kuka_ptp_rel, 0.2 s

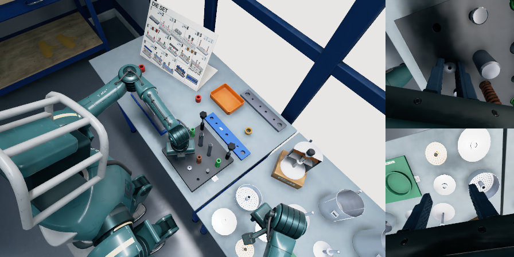R joints 114 75 -94 103 -79 107 -150, 401 -398 1056, 0 0 -100, 0 100 0, 62. L joints 90 16 -97 107 88 -84 -29, 369 -2 886, 0 0 -100, 86 -51 0, 20. Torso joints 356. Base. Camera 191 -316 1808, 29 38 -88, 80 -60 1

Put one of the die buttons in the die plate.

L: PTP_REL {A1 0.29, A2 0.06, A3 0.32, A4 0.12, A5 0.39, A6 -0.30, A7 0.01}
L: GRIP(0.0)
